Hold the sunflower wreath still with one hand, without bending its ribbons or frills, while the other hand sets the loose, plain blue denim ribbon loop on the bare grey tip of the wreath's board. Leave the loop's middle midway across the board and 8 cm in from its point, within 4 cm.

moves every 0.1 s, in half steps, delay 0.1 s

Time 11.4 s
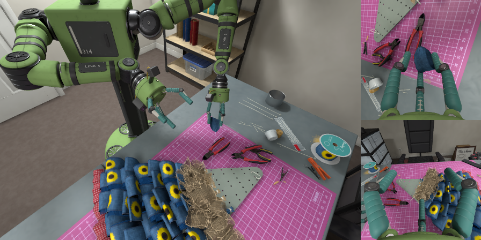C548 R499592335569524431447451430102e392569359 L542642374498581441401507512051e542539449

L561478379479498468500e519538445
L559478387481498469500
L552482401482498471500
L546484416484498476500
L536488434487498481500
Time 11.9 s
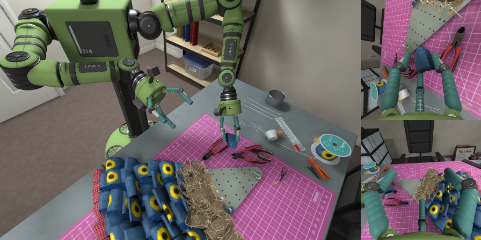C548 R499592335569524431447451430102e392569359 L554638351515570431405529509051e545546437

L527490448490498486500
L517494467
hold
L502498494499500497500
hold
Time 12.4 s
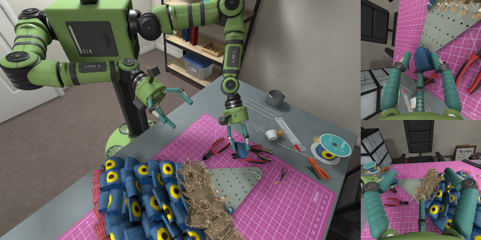C548 R499592335569524431447451430102e392569359 L560637341522564427408538506051e547551433

hold
L500500500
hold
R500504500e500506500 Le498498499
R500510500
R500516500e500518500 L500498500e496500501
R500522500e502524501 Le495500503
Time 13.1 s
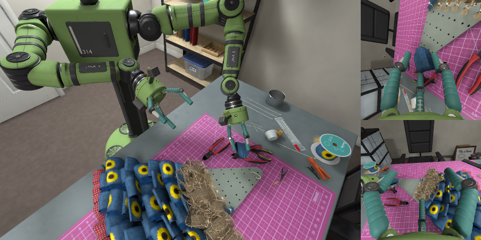C548 R499592335569524431448451430102e392569359 L560637341522564426408538506051e546552433

R500530500e502530501 Le493502502
R500534500e500536500 Le491500503
R500542500e500540500 Le491502503
R500546500e500546500 Le489502503
R500550500e500548500 Le487502502
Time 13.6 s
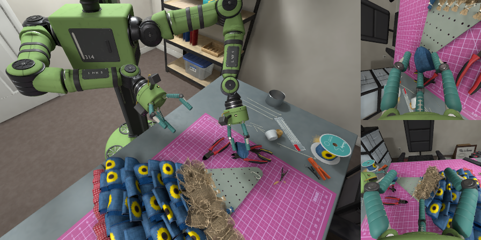C548 R499598335569524431447451430102e392575359 L560636341522564426408538506051e545552434

R500554500e502552501 Le484504503
R500558500e502556501 Le482504503
R500558500e502558501 Le480504502
R500560500e500558500 Le479504502
R500560500e500558500 Le476506503
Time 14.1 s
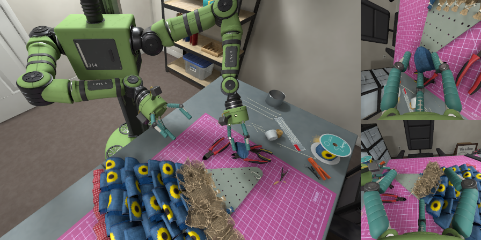C548 R499609335569524431447451430102e392586359 L560636341522564426408538506051e542553434

R500560500e500560500 Le474508502
R500558500e500560500 Le472508504
R500556500e500558500 Le472510504
R500554500e500556500 Le470510503
R498550499e500552500 L500500500e470512503
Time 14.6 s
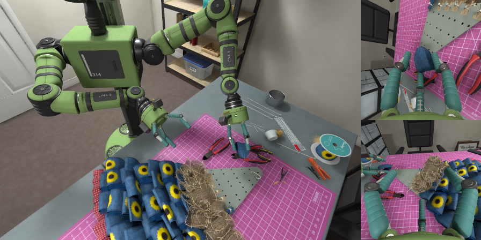C548 R499621335569524431447451430102e392597359 L560636341522564426408538506051e537554435

R500546500e500550500 Le470512503
R500542500e500544500 Le472512502
R500536500e500538500 L500500500e477510501
R500530500e500530500 Le481508500
R500524500e500524500 L500502500
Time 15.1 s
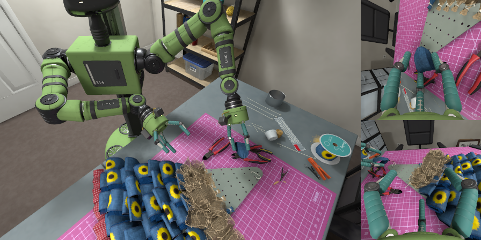C548 R499630335569524431447451430102e392607359 L560636341522564426408538505051e531556435

R500518500
hold
hold
hold
hold
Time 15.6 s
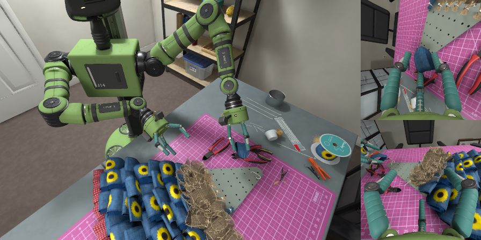C548 R499633335569524431447451430102e392610359 L560636341522564426408538506051e530557435

R505518491504506495500 L501504492
R512534483507512490500 L500508481
R520552471511520485500 L501510471
R526558464512522481500 L499514462
R528556458509518484500 L502514454
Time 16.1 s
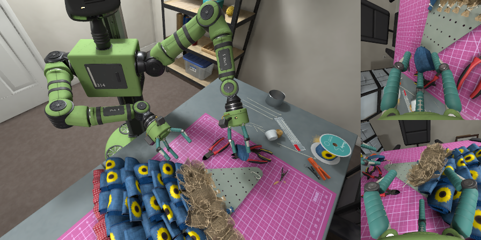C548 R500637333566524429442456432102e395614361 L560637339522564426408538506051e530557433

R527546456507512490500 L500514448
R522532459 L500514446
R515522465 L500514448502500501500
R509512478 L500514454
R506510489 L501512458
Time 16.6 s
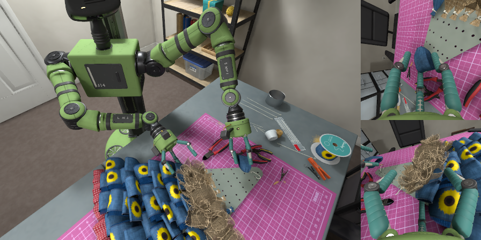C548 R506646324561523424433464435102e401621365 L560640328522565427408538506051e531560423

R503512497 L499510464
R502514501 L500508468
R500514500 L500508475
R500512500 L500508479
hold
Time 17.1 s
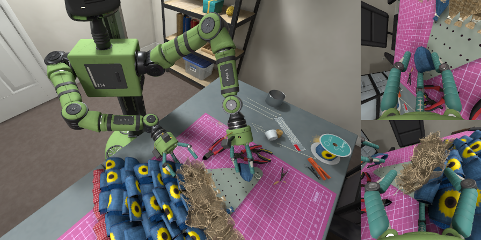C548 R506648323561523424433464435101e402622366 L560642321522565427408538506051e531562416

L500502494
hold
R499502497
hold
hold
L501520496
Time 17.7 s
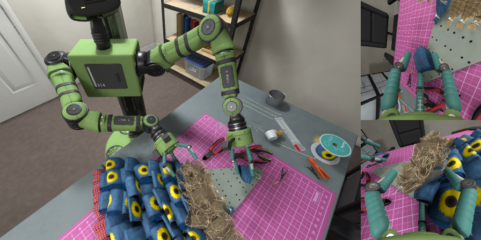C548 R506648323561523424433464435101e402623366 L560643320522565427408538506051e531562414

R500504500 L504540493
L505558491498500499500
L507562490e533558496
L504556493e528552496
L504544495e520542496
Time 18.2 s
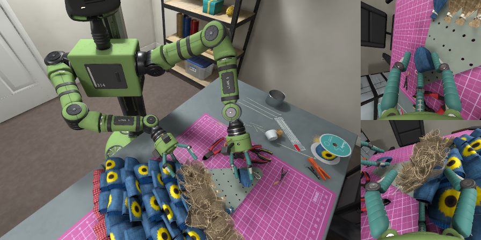C548 R506649323561523424433464435100e402623366 L561650319522564427408538506051e534568413

L501526496e512526495
Le506514500
hold
L500502500
hold
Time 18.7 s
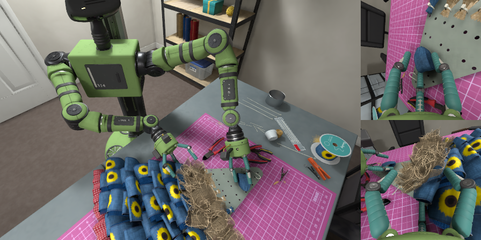C548 R506649323561523424433464435100e402623366 L561655318522564426408538506051e537574412

hold
L500500500500500500529
hold
hold
hold
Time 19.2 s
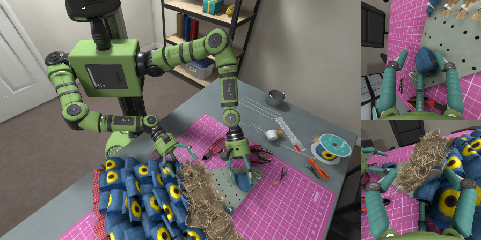C548 R506649323561523424433464435100e402623366 L561655318522564426408538506076e537574413

hold
hold
L499492502
L498476508
L493454517
L490432526
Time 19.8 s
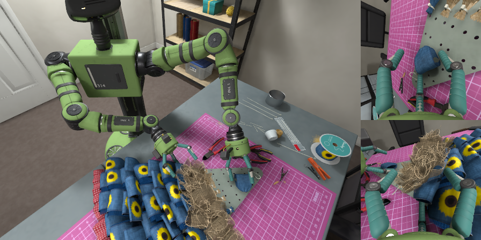C548 R506649323561523424433464435100e402623366 L561654318522564426408538506080e537573413

L486418538
L484412545
R500494500 L483418547502498501500
R500486500 L484426545
R495476509 L485438539
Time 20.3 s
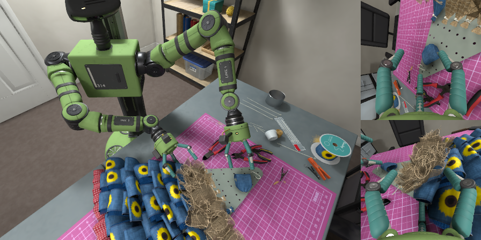C548 R506649323561523424433464435100e402623366 L558639325522564426408539506080e530560420

R488474525 L488450532
R475468545 L491464522
R466458563 L496480513
R457450568
R457446568
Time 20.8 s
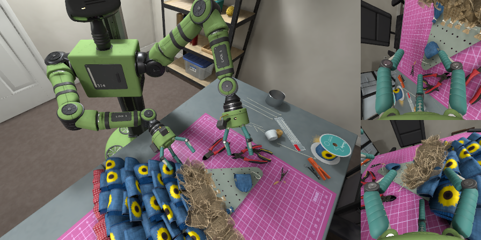C548 R503643329561523425433464435102e399621364 L556629331523564427408538505080e523551426

R461450557
R468458547
R477470533
hold
hold
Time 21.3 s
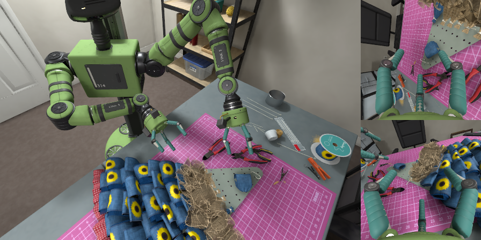C548 R496634340562523425434464435102e395617361 L556629332523564427408538505080e523551426

hold
hold
hold
hold
hold
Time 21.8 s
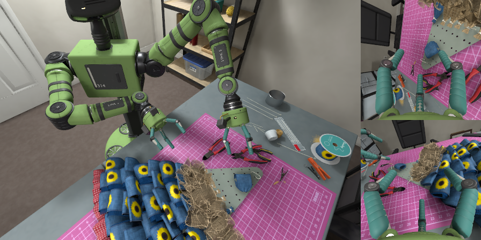C548 R495633341561523424433464435102e394616361 L556629332523564427408538505080e523551426

hold
hold
hold
hold
hold
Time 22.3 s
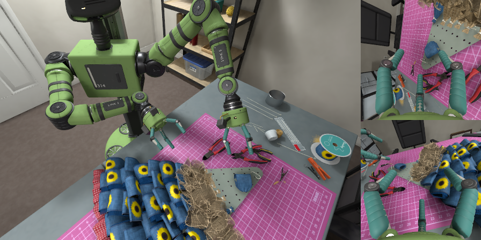C548 R495633341561523424433464435102e394616361 L556629332523564427408538505080e523551426

done
